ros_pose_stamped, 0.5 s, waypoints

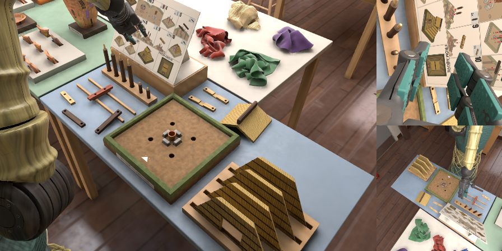R 783 -158 283, 62 -3 -78, 51 -75 43, 36. Base. Camera -172 -583 877, 68 16 -72, 24 -97 0
pose: {position: {x: 0.7830, y: -0.1582, z: 0.2834}, orientation: {x: 0.884, y: 0.333, z: 0.302, w: 0.129}}
gripper: {position: 0.0361}
base: {forward: 0.0000, left: 0.0000, turn_left: 0.000}

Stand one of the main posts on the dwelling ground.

pose: {position: {x: 0.7907, y: -0.2161, z: 0.2703}, orientation: {x: 0.939, y: 0.108, z: 0.265, w: 0.191}}
base: {forward: -0.0001, left: 0.0000, turn_left: 0.000}
